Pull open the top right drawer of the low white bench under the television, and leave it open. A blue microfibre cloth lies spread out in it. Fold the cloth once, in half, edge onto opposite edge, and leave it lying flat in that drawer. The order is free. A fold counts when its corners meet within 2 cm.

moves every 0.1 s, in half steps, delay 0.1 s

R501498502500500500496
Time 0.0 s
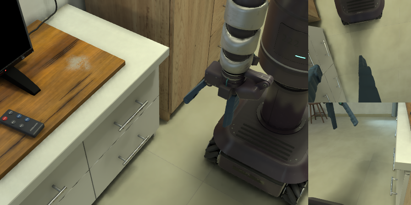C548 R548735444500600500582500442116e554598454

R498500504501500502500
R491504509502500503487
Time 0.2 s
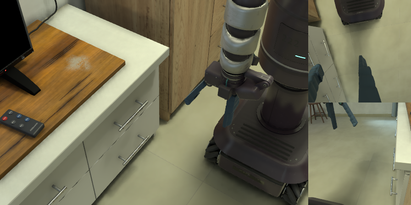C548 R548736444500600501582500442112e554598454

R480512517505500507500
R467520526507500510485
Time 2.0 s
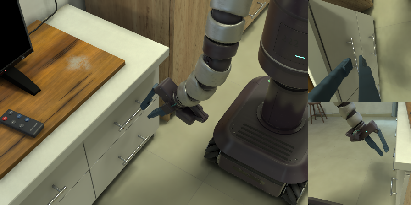C548 R491773486449578538564563455024e544652463

R481506511502498509500e491524511
R491498505
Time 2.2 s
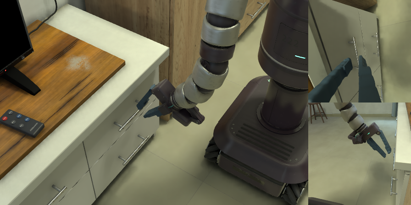C548 R489774488447575539562566457024e541656465

hold
hold
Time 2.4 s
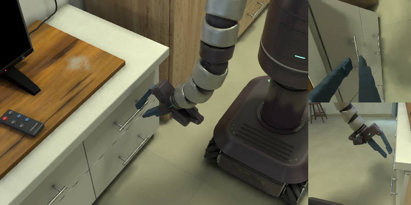C548 R488774488446575538561566457024e541657465

hold
R500498500501500502500
hold
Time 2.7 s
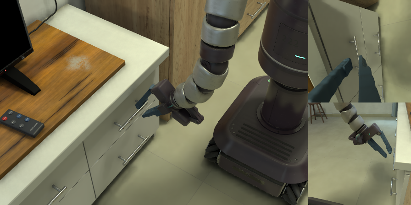C548 R488774488446575538561567457024e541657466

R498502501
R491508505
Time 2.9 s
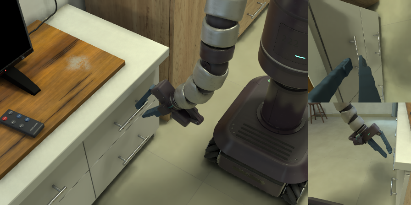C548 R488774488445574539561567457024e541658465

R480524511
R472538513
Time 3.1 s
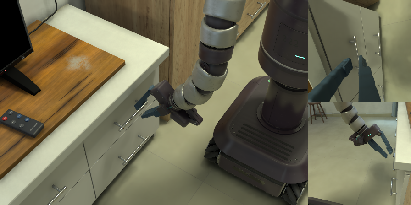C548 R486776489445574539561567457024e540659466

R465542514
R465540514
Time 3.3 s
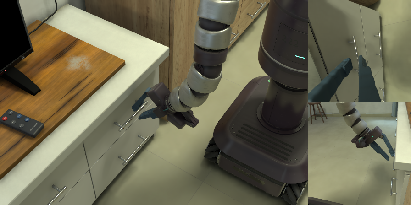C548 R483780491446574540561567458024e536664470

R470536517
R475526513e482530507
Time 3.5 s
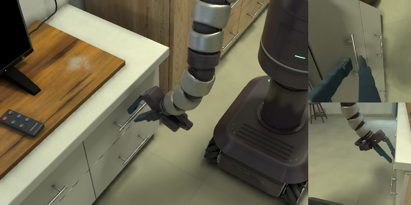C548 R479785492446574540561567457024e533670473

R484516509e488518492
R493508504498500501476e494508490
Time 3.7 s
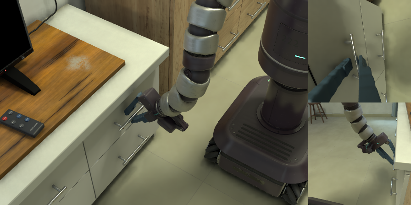C548 R476789494446574540560567457024e530673474

R495500504
R493494504
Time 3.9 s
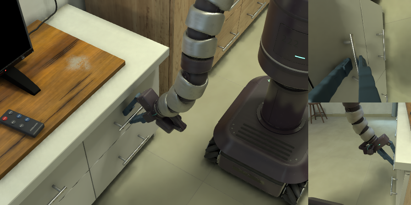C548 R475790495446574540560567457023e530674473

hold
hold
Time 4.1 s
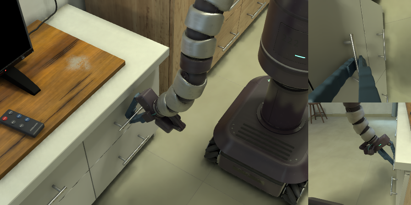C548 R475790495446574539561567457009e529674474

hold
R499494498
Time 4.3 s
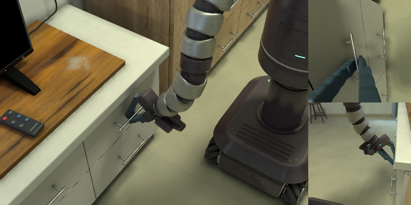C548 R475790495446574539561567457009e529674474

R508494494
R523494484
R547494466
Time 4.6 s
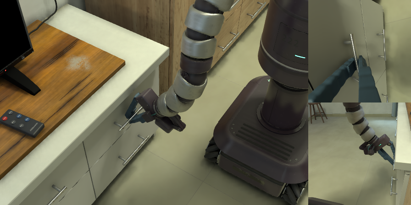C548 R475790495445574539560567457009e529674473

R567494452
R581494441
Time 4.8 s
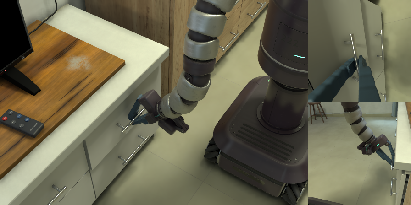C548 R479790492445574539560567457009e532674471

R585494437
R587494436
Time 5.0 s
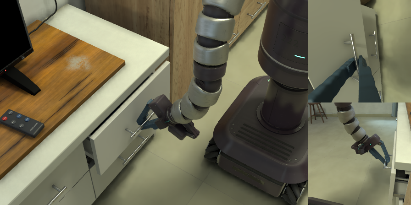C548 R488790486445574539560568458009e538674465

R587494435
R588494434
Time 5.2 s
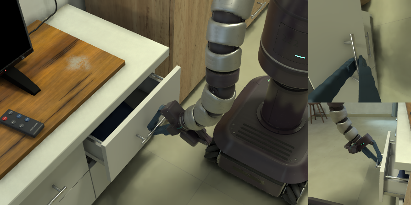C548 R497790479445574540560568458009e545674458

R588494434
R587494432
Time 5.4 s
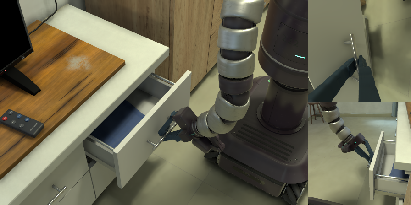C548 R507790473445574540560568458009e552674452

R585494434
R585494434
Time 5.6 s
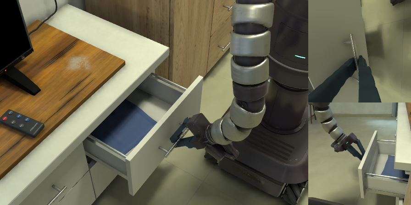C548 R516790466445573540560568458009e560674447

R585494433
R578494437
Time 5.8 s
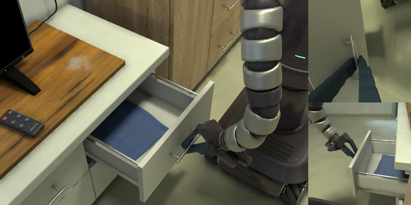C548 R526790459445573540560568458009e567675443

R567494443
R549494456
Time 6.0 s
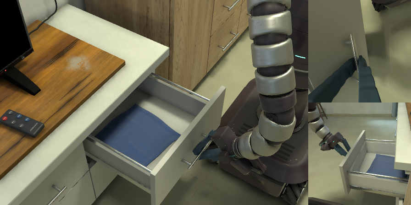C548 R535790453445573541560568458009e573676439

R538494465
R522494476
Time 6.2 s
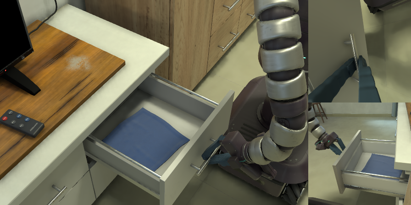C548 R541790449446574540560568458009e578676436

R511494483
hold
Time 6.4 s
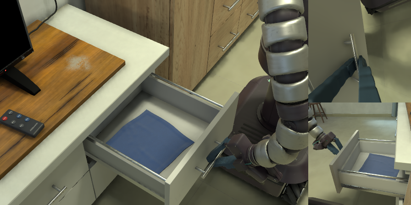C548 R544790447446574540560568458009e581676434

hold
hold
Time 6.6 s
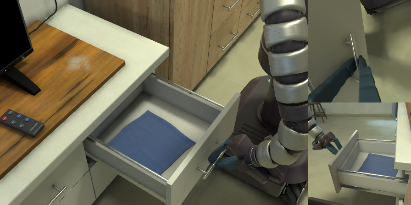C548 R544790446446574540560568458009e582676433

R501496492498500501513e508494485
R504498489e515496480
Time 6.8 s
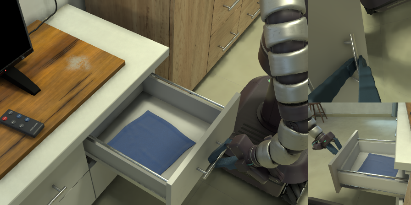C548 R544790446446574540560567458009e582676433

R509490490e516492482
R515482490
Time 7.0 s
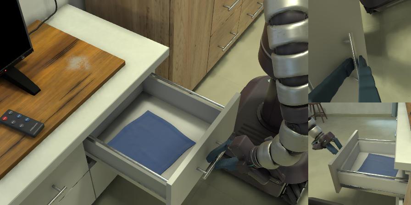C548 R545790445445574539560568458022e583676431

R526466484
R535452476499500498504
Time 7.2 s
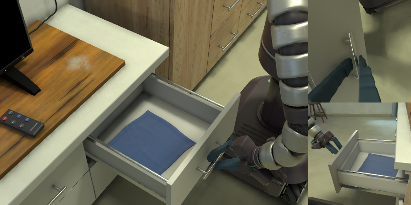C548 R546789444445574540560568457022e585674430

R532438476496504495500
R523430478494508492505
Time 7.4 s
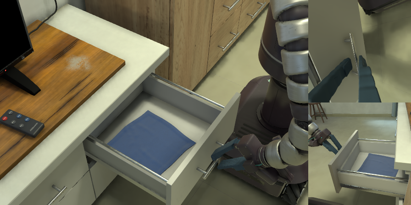C548 R550784441445574539561567457026e588669428

R509430489490512488500e530396464
R497430497487516485500e522390468
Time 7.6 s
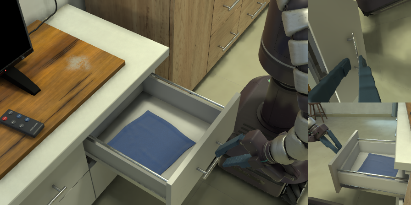C548 R553777439448577538561564453031e590660428

R495416497484520482505e507378486
R486406499481522479500e487372498
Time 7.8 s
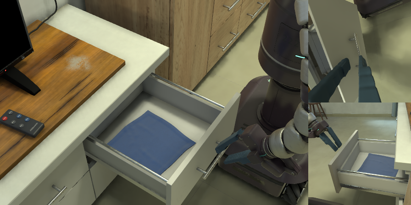C548 R553772439454581537562559449031e593651425

R482420504482522482500
R476434505483526484500
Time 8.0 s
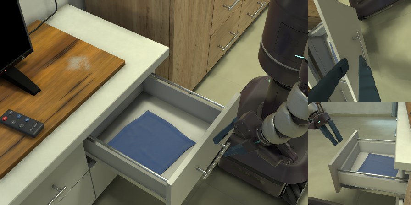C548 R551762439463587533562549440036e592636425

R470446511485528484500
R458462515484530488500
